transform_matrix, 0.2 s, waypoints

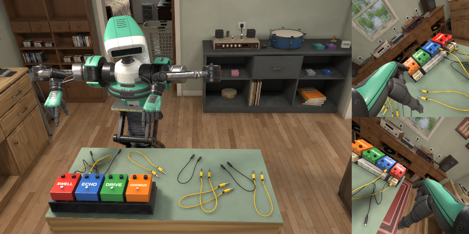R 485 -213 262, 8 9 -99, 99 9 9, 71, tips 15 -12 123, 15 105 124, 7 43 74, -10 40 66, -21 39 60. L 480 217 264, 8 -10 -99, -99 8 -9, 72, tips 15 12 123, 15 -106 123, 6 -44 74, -10 -40 66, -21 -39 60. Base. Camera 1566 543 992, -84 -15 -53, -16 99 -3
right matrix: -0.097 0.992 0.079 0.485 0.992 0.089 0.094 -0.213 0.087 0.087 -0.992 0.262; gripper: 0.071; thumb: 0.015 -0.012 0.123; index: 0.015 0.105 0.124; middle: 0.007 0.043 0.074; ring: -0.010 0.040 0.066; little: -0.021 0.039 0.060
left matrix: -0.093 -0.993 0.078 0.480 -0.992 0.085 -0.097 0.217 0.090 -0.086 -0.992 0.264; gripper: 0.072; thumb: 0.015 0.012 0.123; index: 0.015 -0.106 0.123; middle: 0.006 -0.044 0.074; ring: -0.010 -0.040 0.066; little: -0.021 -0.039 0.060
base: 0.000 0.000 0.000

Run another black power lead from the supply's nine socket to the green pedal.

right matrix: -0.096 0.992 0.080 0.485 0.992 0.089 0.094 -0.213 0.086 0.088 -0.992 0.262; thumb: 0.015 -0.012 0.124; index: 0.015 0.106 0.124
left matrix: -0.093 -0.993 0.079 0.479 -0.992 0.085 -0.097 0.217 0.090 -0.087 -0.992 0.265; index: 0.015 -0.105 0.123
base: -0.013 0.040 0.042
